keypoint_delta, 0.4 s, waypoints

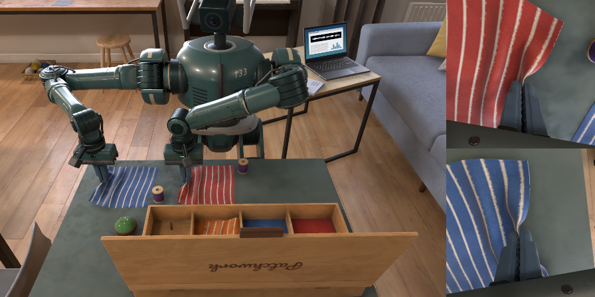R -367 716 760, 2 100 -1, -100 2 5, 2. L -112 718 763, 1 100 0, -100 1 -2, 2. Base. Camera 746, 0 62 79, 100 0 0

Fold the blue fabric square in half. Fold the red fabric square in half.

R529476498472500502481497502 L529474500480498500471502500 B500500500
